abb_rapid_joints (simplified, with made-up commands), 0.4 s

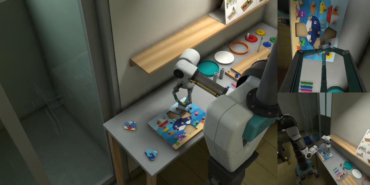R joints 6 19 -14 106 21 -107 41, 448 -280 67, 0 0 -100, 93 -37 0, 7, tips 0 -9 199, 9 6 199, -8 6 199. Torso joints 519. Base. Camera -224 515 1262, 54 -41 -73, -64 -77 -4
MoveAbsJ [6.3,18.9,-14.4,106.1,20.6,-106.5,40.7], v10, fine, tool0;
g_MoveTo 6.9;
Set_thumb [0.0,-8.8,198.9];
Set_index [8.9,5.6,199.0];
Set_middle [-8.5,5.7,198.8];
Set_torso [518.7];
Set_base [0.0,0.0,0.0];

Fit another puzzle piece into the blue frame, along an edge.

MoveAbsJ [8.2,3.7,-10.9,100.6,5.4,-108.3,73.5], v200, fine, tool0;
g_MoveTo 0.0;
Set_thumb [0.0,0.6,195.9];
Set_index [-5.0,-2.5,193.0];
Set_middle [4.2,-1.4,193.9];
